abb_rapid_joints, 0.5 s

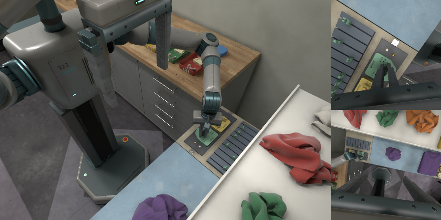R joints 130 16 -82 76 -55 115 -109, 520 -55 650, 0 0 -100, 0 -100 0, 128. L joints 62 53 -80 110 70 -84 2, 535 300 38, 0 0 -100, -82 -58 0, 13. Torso joints 782. Base. Camera 750 -243 914, -41 48 -77, 76 65 0
T_ROB_R: MoveAbsJ [129.8,16.0,-82.0,75.6,-54.6,115.2,-109.5], vmax, fine, tool0;
T_ROB_R: g_MoveTo 128.0;
T_ROB_L: MoveAbsJ [61.6,52.8,-80.1,109.9,69.7,-83.5,1.9], vmax, fine, tool0;
T_ROB_L: g_MoveTo 13.0;
Set_torso [782.5];
Set_base [0.0,0.0,0.0];

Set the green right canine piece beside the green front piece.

T_ROB_L: MoveAbsJ [61.5,52.8,-80.2,109.7,69.6,-83.4,1.7], vmax, fine, tool0;
T_ROB_L: g_MoveTo 31.3;
Set_base [-0.1,-0.1,0.0];
